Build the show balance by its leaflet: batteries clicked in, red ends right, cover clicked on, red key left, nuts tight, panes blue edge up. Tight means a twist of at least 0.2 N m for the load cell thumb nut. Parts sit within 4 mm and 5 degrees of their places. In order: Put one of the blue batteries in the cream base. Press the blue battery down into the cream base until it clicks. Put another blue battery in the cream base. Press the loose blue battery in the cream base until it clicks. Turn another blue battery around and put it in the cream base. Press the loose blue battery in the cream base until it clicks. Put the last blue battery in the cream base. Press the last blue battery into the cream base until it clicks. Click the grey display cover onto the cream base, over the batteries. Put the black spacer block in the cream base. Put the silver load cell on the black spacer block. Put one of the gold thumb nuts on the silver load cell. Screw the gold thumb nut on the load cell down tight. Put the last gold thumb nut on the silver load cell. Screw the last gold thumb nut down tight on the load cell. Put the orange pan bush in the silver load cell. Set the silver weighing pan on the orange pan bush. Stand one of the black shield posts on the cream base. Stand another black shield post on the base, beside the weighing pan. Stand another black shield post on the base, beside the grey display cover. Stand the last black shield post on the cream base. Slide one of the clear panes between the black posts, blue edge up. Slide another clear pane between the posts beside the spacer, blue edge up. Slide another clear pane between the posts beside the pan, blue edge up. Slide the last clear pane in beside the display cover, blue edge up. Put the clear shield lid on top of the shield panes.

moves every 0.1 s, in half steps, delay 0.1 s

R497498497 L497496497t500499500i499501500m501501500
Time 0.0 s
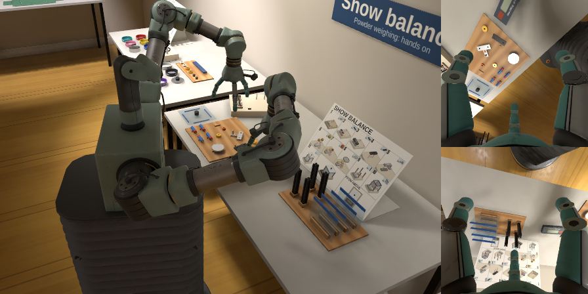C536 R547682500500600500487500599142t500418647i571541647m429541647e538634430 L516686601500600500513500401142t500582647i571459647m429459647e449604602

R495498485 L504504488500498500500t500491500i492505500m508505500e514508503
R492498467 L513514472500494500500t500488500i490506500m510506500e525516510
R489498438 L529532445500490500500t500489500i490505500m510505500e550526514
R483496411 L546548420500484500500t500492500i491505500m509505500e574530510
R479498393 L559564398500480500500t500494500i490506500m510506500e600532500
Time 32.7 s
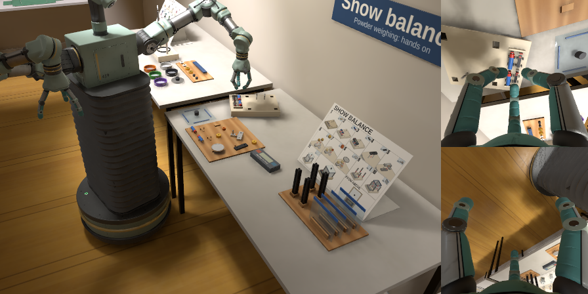C536 R355682563500600500576500565142t500418647i571541647m429541647e288645559 L528720699497600493427493432028t500522646i519489647m481489646e484633749

L457502458476480515500
L450500450471478519500e498548537
L443496442468476522500e500562540
L438492435465472527500e500572540
L432486429463470532500e500578536
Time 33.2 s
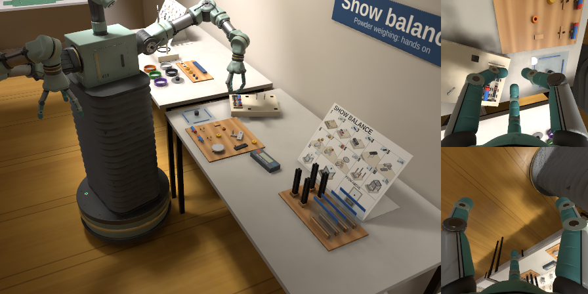C536 R355682563500600500576500565142t500418647i571541647m429541647e288645558 L517721687486595471442468425028t500522646i519489647m481489646e484643757

L429482426465466538500e501586532
L427478426469464543500e499590528
L431480431474462547500e504594516
L437486442484460550500e505596509
L444494450493460551500
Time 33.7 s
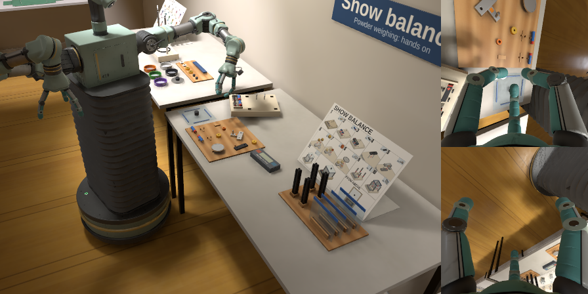C536 R355682563500600500576500565142t500418647i571541647m429541647e289645558 L503717671470579446478439423028t500522646i519489647m481489646e483661763

L453502457504460552500e509586490
L459512464513458553500
L464518466521458552500
L470524468526458550500e513570470
L472530470535458549500e516560462
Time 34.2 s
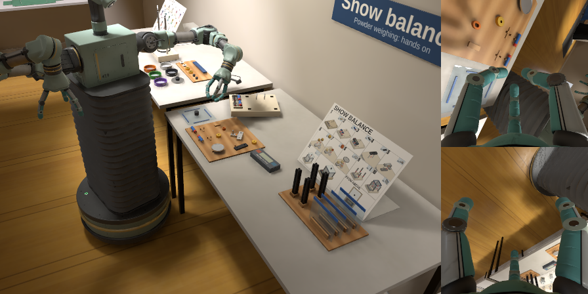C536 R355682563500600500576500565142t500418647i571541647m429541647e289645558 L494720663459570442526448419028t500522646i519489647m481489646e485678759

L474532469538456548500
L475534466544456546500
L474532463545456543500e519550446
L474530458548456540500e521542441
L474526456549456536500e523530439
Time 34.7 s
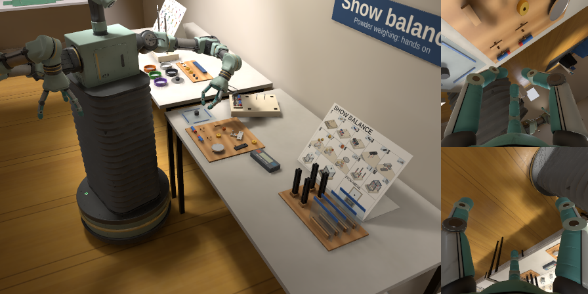C536 R355682563500600500576500565142t500418647i571541647m429541647e288645558 L489727655452572450563489423028t500522646i519489647m481489646e489688750

L473524454552454532500e524528430
L474520452553454530500e523524428
L474516452554454525500e524518424
L476510451554454519500e523510422
L478506451552452515500e522502420
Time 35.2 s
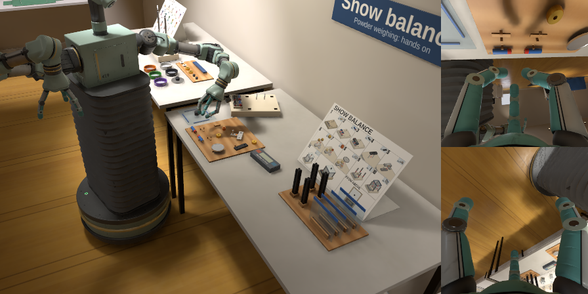C536 R355682563500600500576500565142t500418647i571541647m429541647e288645559 L483732645451579463583530453028t500522646i519489647m481489646e494692735

L481502452553452511500e522496418
L483500453551452505500e520490419
L486496454549450501500e518484419
L489492457545450496500e515480423
L492490458542450493500e514472425
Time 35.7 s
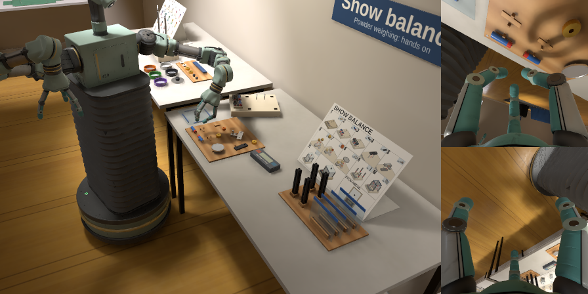C536 R355682563500600500576500565142t500418647i571541647m429541647e288645559 L480733635458588478590543499028t500522646i519489647m481489646e498690718

L495486462539450490500e512468426
L498484465536450487500e509464431
L501480468533450484500e506464434
L502480470528452484500e504464439
L503478471526454482500e503462442
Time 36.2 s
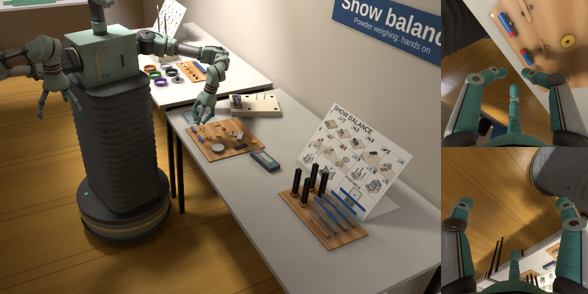C536 R355682563500600500576500565142t500418647i571541647m429541647e288644559 L481730628473596489586529542028t500522646i519489647m481489646e500683704

L504478475521456482500e501460442
L507476478519458481500e500462451
L508476480514460480500e498466458
L507478483512464481500e497466463
L508480487509468484500e497470467
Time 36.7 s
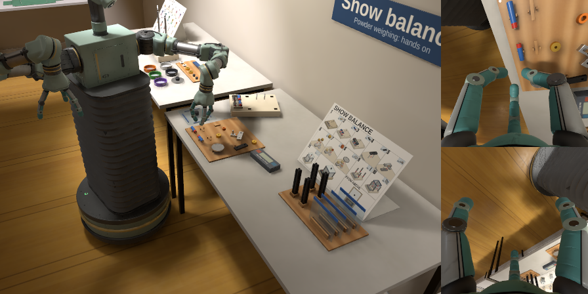C536 R355682563500600500576500565142t500418647i571541647m429541647e288644559 L483726623488599496571511570028t500522646i519489647m481489646e500675694

L507480489507472485500e496474472
L507482491506476487500e496474472
L504484492504480488500
L504488494503484490500
L503488497502488493500
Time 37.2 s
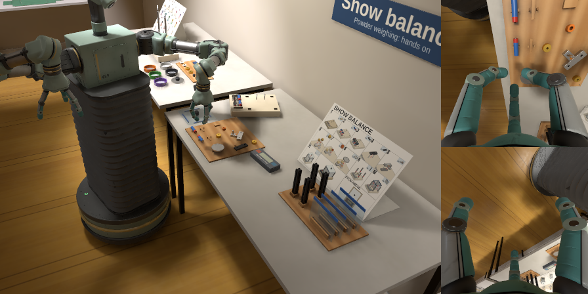C536 R355682563500600500576500565142t500418647i571541647m429541647e288645559 L484723620498600500558501581028t500522646i519489647m481489646e499670689

hold
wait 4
L499498504
L499500504
hold
hold
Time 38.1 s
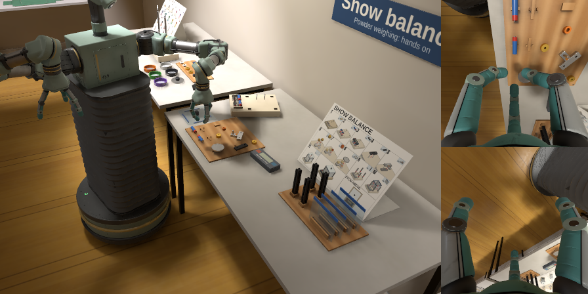C536 R355682563500600500576500565142t500418647i571541647m429541647e288645559 L485722620500600500556500583028t500522646i519489647m481489646e499669689

hold
L499516503
L499538503
L499570503
L501588502
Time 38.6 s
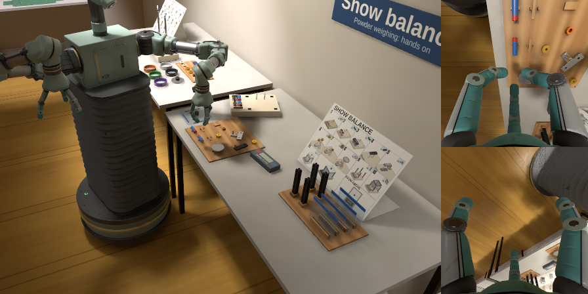C536 R355682563500600500576500565142t500418647i571541647m429541647e288645559 L485728620500600500556500583028t500522646i519489647m481489646e499673689

L501584502500498500500
L499564503
L499534503
hold
hold
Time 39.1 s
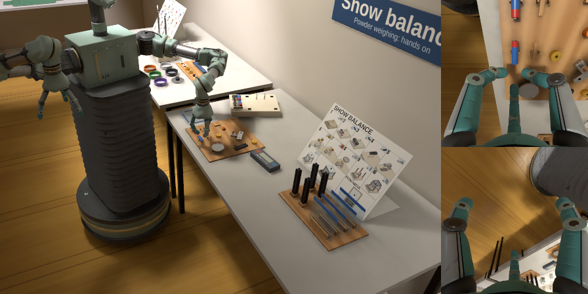C536 R355682563500600500576500565142t500418647i571541647m429541647e288645559 L485741620500600500555500584028t500522646i519489647m481489646e499680689

hold
L498516507
L496536512500502500500
L495552515
L495554515
L496546512
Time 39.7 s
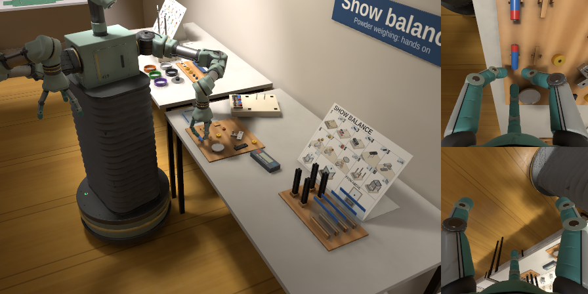C536 R355682563500600500576500565142t500418647i571541647m429541647e288645559 L484747622500600500556500583028t500522646i519489647m481489646e498685691

L496536508
L498520505
L499508503
hold
Lt500497500i496502500m503502500
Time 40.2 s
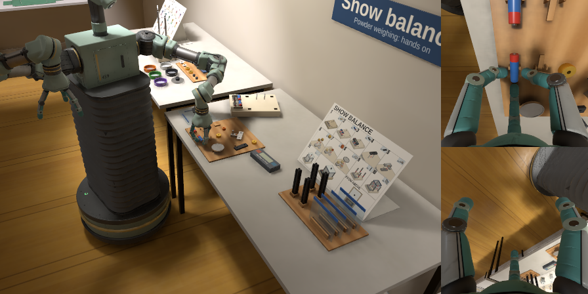C536 R355682563500600500576500565142t500418647i571541647m429541647e288645559 L484753623500600500556500583028t500522646i519489647m481489646e498688691

Lt500490500i495502500m508505500
Li495502500m508505500
Lt500496500i495503500m504503500
Lt500501500i498502500m503502500
Lt500497498i495503497m503502498
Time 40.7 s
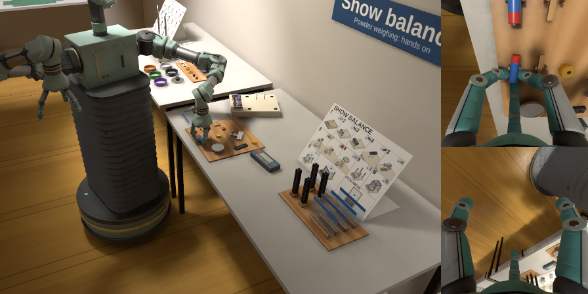C536 R355682563500600500576500565142t500418647i571541647m429541647e288645559 L484753623500600500556500583015t500515647i515491647m488493647e498688691

Lt500493497i493504495m506504496
Lt500495498i497502497m503501498
Li497503498m502501498
Li496504498
Lm503502498
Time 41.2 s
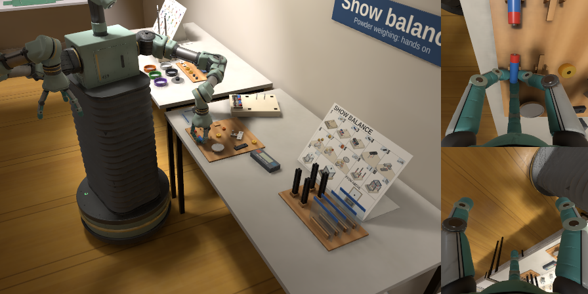C536 R355682563500600500576500565142t500418647i571541647m429541647e288645559 L484754623500600500556500583012t500514646i514491646m490494645e498688692

hold
hold
L499482503
L499466503500502500500t500496498m502502499
L501456510500512500500
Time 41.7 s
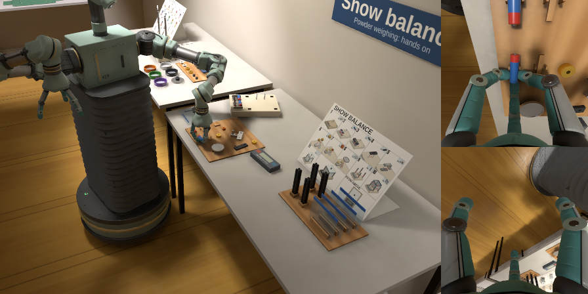C536 R355682563500600500576500565142t500418647i571541647m429541647e288645559 L484751623500600500556500583012t500514646i514491646m490494645e498687692

L502460523500526500500
L506468547502552499500
L510476569503576501500
L513482584503594501500
L511486591503600503500t500495498i496505498m502503499
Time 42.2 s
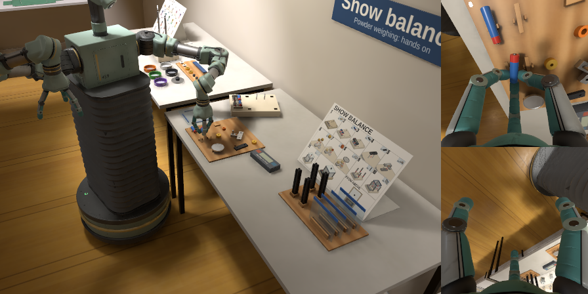C536 R355682563500600500576500565142t500418647i571541647m429541647e288645559 L485745633500600501584499554012t500514646i514491646m490494645e500680701

L511488591505604502500i495505497m503503499
L513488591505604502500t500494498i494506497m504503498
L516488592506606504500
L519488595504606505500m504503498e495462580
L524488598504606505500t500493497e490468586
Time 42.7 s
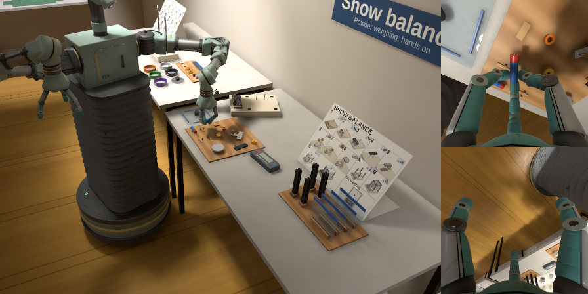C536 R355682563500600500576500565142t500418647i571541647m429541647e288645559 L489743652500600504598501480012t500514646i514492646m490495645e501673718

L527488599505604507500e487470588
L532490601505604507500
L537488604505604507500
L542488606505606507500
L548488610505606507500
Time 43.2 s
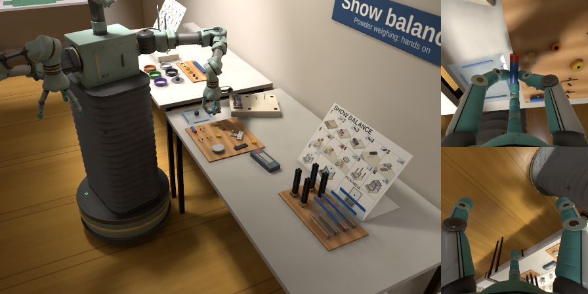C536 R355682563500600500576500565142t500418647i571541647m429541647e288645558 L496741674500600507556506417011t500514646i514492646m490495645e496668739

L553488613505606509500
L558488615505604509500
L563488616506606511500
L565488615504606511500
L565488615504604511500i494507496
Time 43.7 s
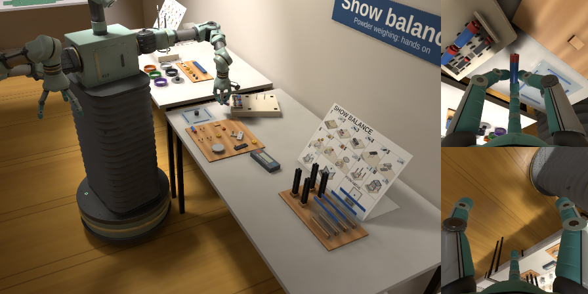C536 R355682563500600500576500565142t500418647i571541647m429541647e288645558 L509739699500599510481510402011t500514646i514492646m490495645e487668758

L564488613504602511500
L559490604503594509500
L552496592505582509500
L537504568505562507500
L524512544504542505500
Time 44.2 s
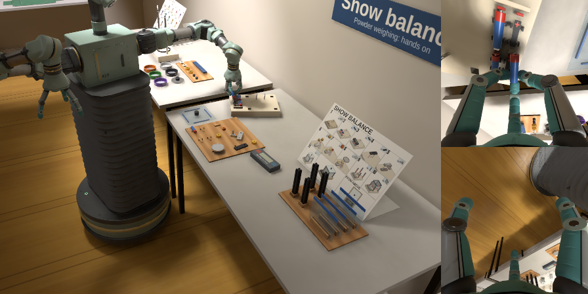C536 R355682563500600500576500565142t500418647i571541647m429541647e288645558 L521738720500599513425508434011t500514646i514492646m490495645e480669768

L513512523501524502500
L504506511
hold
hold
hold
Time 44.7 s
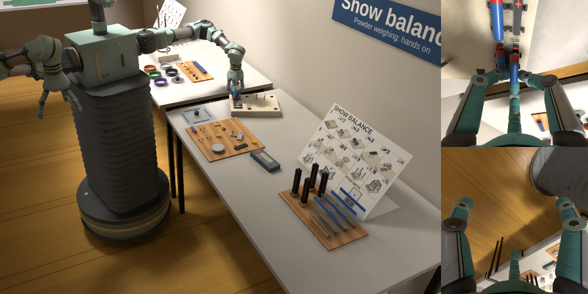C536 R355682563500600500576500565142t500418647i571541647m429541647e289645558 L523740723500599513419508442011t500514646i514492646m490495645e479670769

hold
hold
L497496499t500493496i495507496m503503498
hold
hold
L497496499
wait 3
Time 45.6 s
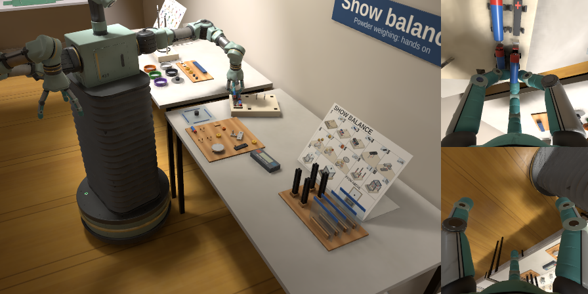C536 R355682563500600500576500565142t500418647i571541647m429541647e289645558 L523740722500599513419508442011t500514646i514492646m490495645e479670769

L498496501498500501500
L498498501
L498504501498502501500
L496512501
L496516501
L498516501
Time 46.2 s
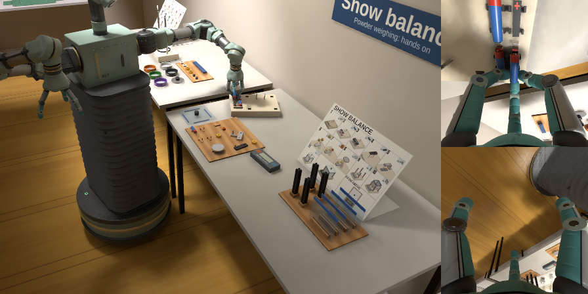C536 R355682563500600500576500565142t500418647i571541647m429541647e289645558 L523742723500599512418507443011t500514646i514492646m490495645e479670769

L498510501
hold
hold
hold
Lt500496499i498503499m501501500
Lt500501500i499500500m501500500
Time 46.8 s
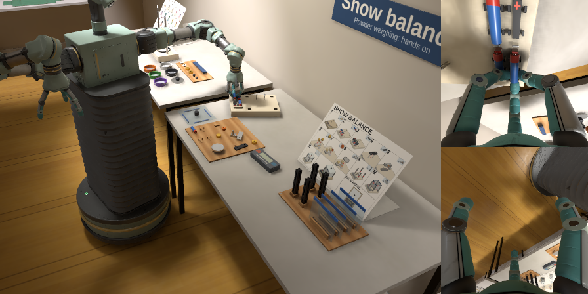C536 R355682563500600500576500565142t500418647i571541647m429541647e289645558 L523743722500599512418507443011t500514646i513492645m490495645e479670768

Lt500501500i501499500m499499500
Lt500502499i503499500m498499499
Lt500503499i504498500m496498499
Lt500503500m497498500
Li504498501
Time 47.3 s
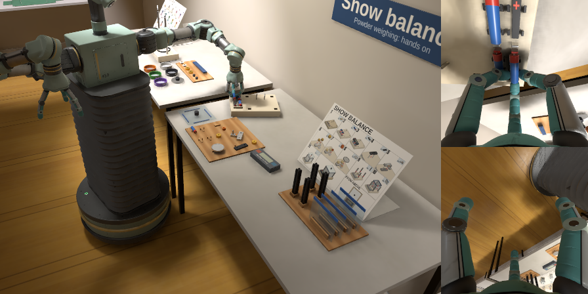C536 R355682563500600500576500565142t500418647i571541647m429541647e289645558 L523743722500599512418507443017t500518646i514491644m487493645e479670768

Li505497501
L499490503496500499500i505497502e493506505
L501472502487500500500i506497502e485510516
L500462500481500500500t500496501i501499503m502501502
L500462494481500500500m502501501
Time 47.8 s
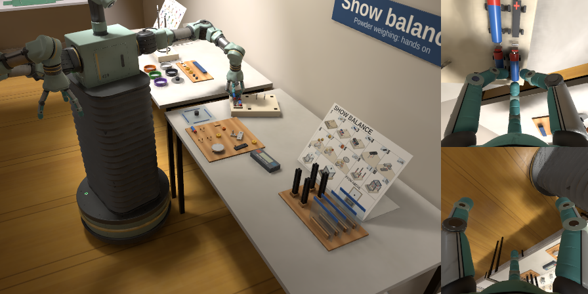C536 R355682563500600500576500565142t500418647i571541647m429541647e289645558 L523740722500600507418504442022t500518646i519489646m486492646e477671771

L499472485485500499500t500495500i497502501m503501501
L501484474t500494500i495503500m505502500
L501492474t500494500i495503500
Lt500495500i495503500m505503500
L499502492t500494500i495503500m505503500
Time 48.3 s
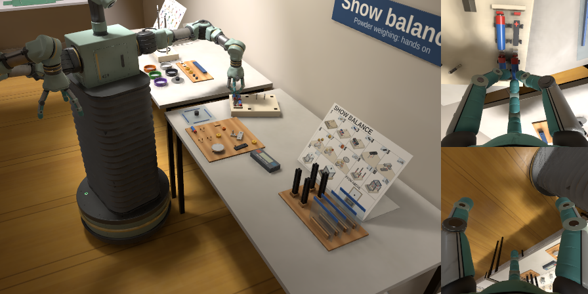C536 R355682563500600500576500565142t500418647i571541647m429541647e289645558 L523737718500600500418500442007t500510647i513492647m491495647e477671771

L497510499t500494500i495503500m505503500
L498518501i495503499
L498522501t500497499i495503499
L498522501i495503499
L498522501t500495497i496503497m507505496
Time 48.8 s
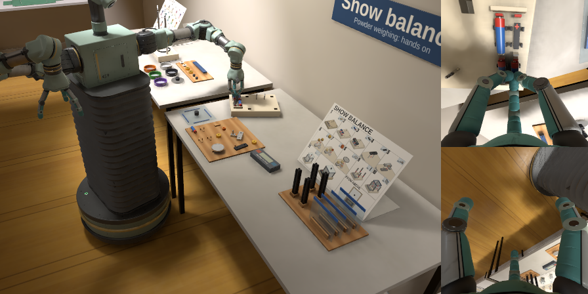C536 R355682563500600500576500565142t500418647i571541647m429541647e289645558 L524741718500600500418500442000t500506648i508495647m494495648e478671770

L498518501t500494497i495503497
hold
L497514499t500486492i484509490m517511489
Lt500477485i474515479m528518478
Lt500473480i470518472m532520470
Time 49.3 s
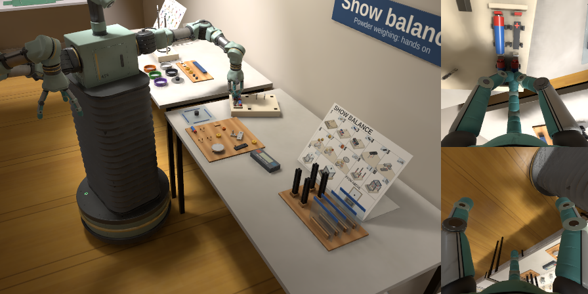C536 R355682563500600500576500565142t500418647i571541647m429541647e289645558 L523742718501600501419501442000t500505647i506496646m495495647e478671770

Lt500474481
L499510498i471517474
L499494498m531520472
L497480497t500475482
L486474484498498501500t500484489i480512483m521515482
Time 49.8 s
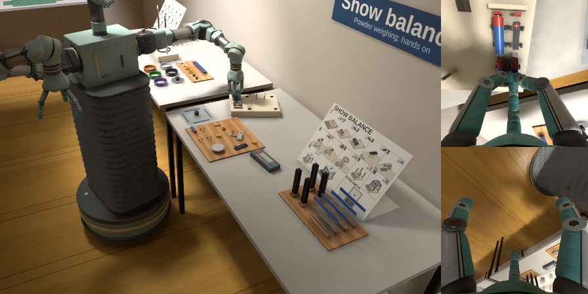C536 R355682563500600500576500565142t500418647i571541647m429541647e289645558 L523741718500600501418500442000t500504646i506496646m496495646e478671770

L470476468498494501500t500503497i498502495m502504495
L445486441500490500500t500516500i511494500m487495500
L424494417500486500500t500516501i512492502m486493501
L410500396500484500500i511493503
L403502388500482500500
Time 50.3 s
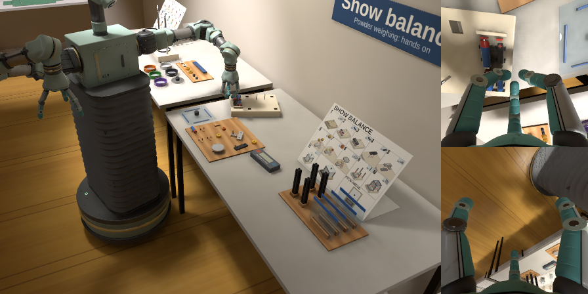C536 R355682563500600500576500565142t500418647i571541647m429541647e289645558 L512739705500600500423500436023t500521647i517490646m484490646e481670767

L402502386500482500500e550486431
Re502498499 L400502387498482501500e555480417
L400502387498480501500
L401502389498480501500
L401502389500480500500
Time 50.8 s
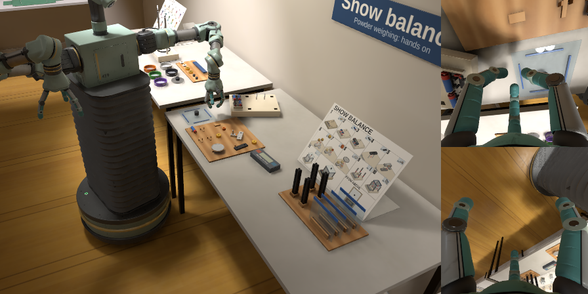C536 R355682563500600500576500565142t500418647i571541647m429541647e289645558 L491740680500600500432501426028t500522647i519489647m481489647e492666749

L401502389498482501500
L404502392498482501500
L409502401499482503500e530500360
L427502422499486503500
L448500444498490501500
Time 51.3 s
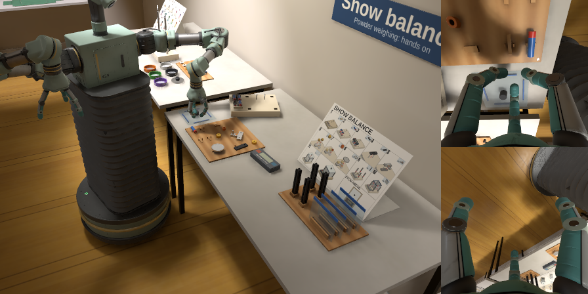C536 R355682563500600500576500565142t500418647i571541647m429541647e289645559 L472741658500600501442500418028t500522647i519489647m481489647e501665719

L472498470
L487498488
hold
hold
hold
hold
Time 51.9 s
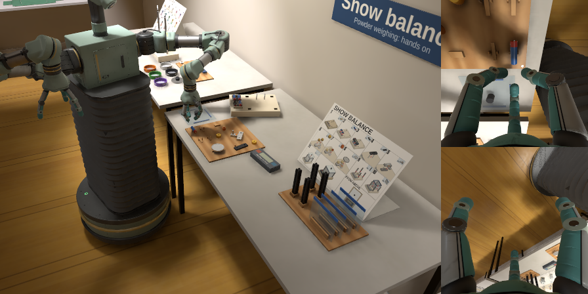C536 R355682563500600500576500565142t500418647i571541647m429541647e289645559 L468741653500600500444500417028t500522647i519489647m481489647e501666714

hold
hold
L501498504
hold
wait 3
L501516497
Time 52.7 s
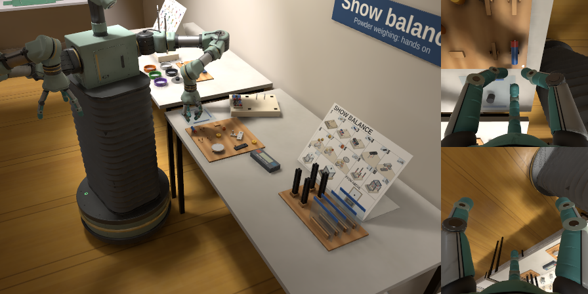C536 R355682563500600500576500565142t500418647i571541647m429541647e289645559 L469741654500600500444500417028t500522647i519489647m481489647e501666714

L504536492502500499500
L505552490
L505554490
L504546492
L501536497
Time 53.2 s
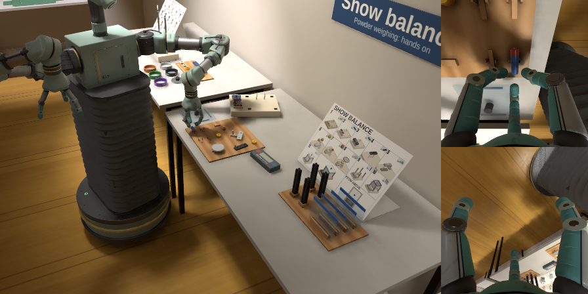C536 R355682563500600500576500565142t500418647i571541647m429541647e289645559 L470751652500600501444501417028t500522647i519489647m481489647e501671710

L500520500
hold
hold
Lt500495500i496502500m504503500
Lt500494500m505503500
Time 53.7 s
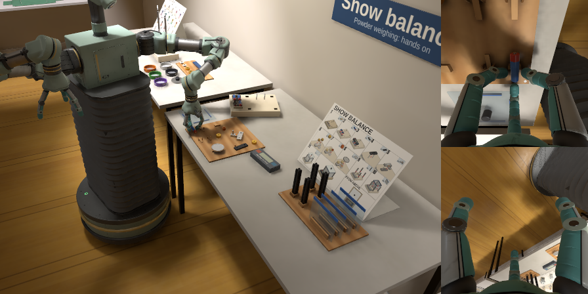C536 R355682563500600500576500565142t500418647i571541647m429541647e289645559 L470753651500600501444501417026t500521647i518489647m482489647e501673710

Lt500494500i495503500m505503500
Lt500494500i495503500m505503500
Li495503500m504502500
Lt500497498i497502498m503502498
Lt500495496i493505495m506503496
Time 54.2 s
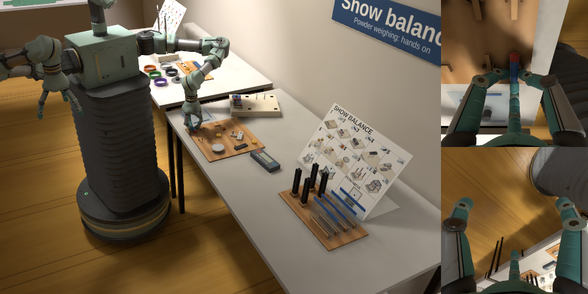C536 R355682563500600500576500565142t500418647i571541647m429541647e289645559 L470753651500600500444501417013t500515648i514491648m489494647e501673710

Lt500494496i492506494m506504495
Lt500493497i492506495m506503497
Lt500495498i495504497m502501499
hold
hold
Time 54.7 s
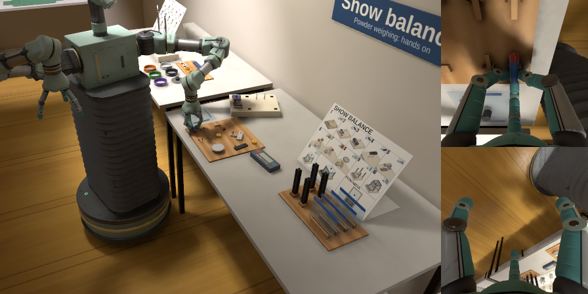C536 R355682563500600500576500565142t500418647i571541647m429541647e289645559 L470753651500600500444501417011t500514646i513492646m490494645e501673710

L500482500i495505497
L501468502
L508458510
L518460521501504502500
L543466548504508501500
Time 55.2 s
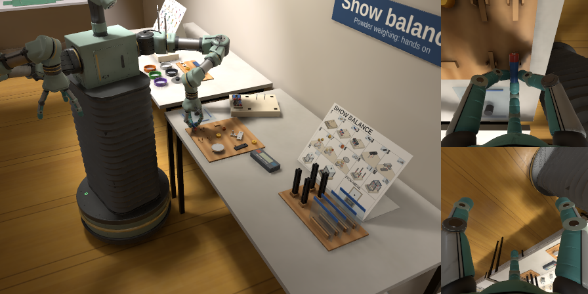C536 R355682563500600500576500565142t500418647i571541647m429541647e289645559 L471748653500600501444500417012t500514646i513492646m490494645e501670713

L568470571506514500500
L589474594509518501500
L599476605509522501500
L604478612509522501500
L604480612509522501500i494507497m504501499
